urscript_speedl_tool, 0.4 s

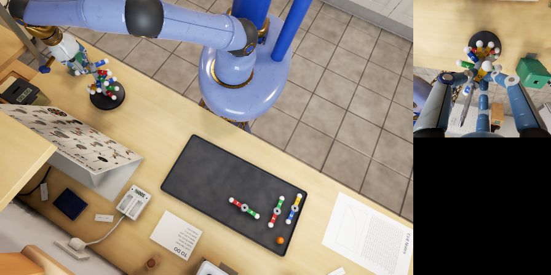R -378 763 563, 19 98 6, -55 5 84, 7, tips 0 -17 146, 6 7 143, -5 7 144. Base. Camera 961, 5 92 38, 100 -6 0

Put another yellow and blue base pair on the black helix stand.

speedl(in_tool([0.004, 0.002, 0.022, 0.00, 0.00, 0.00]), a=5)
rq_move(255)
set_thumb([0.000, -0.006, 0.005])
set_index([0.006, 0.004, 0.007])
set_middle([-0.006, 0.004, 0.006])
set_base([0.000, 0.000, 0.000])
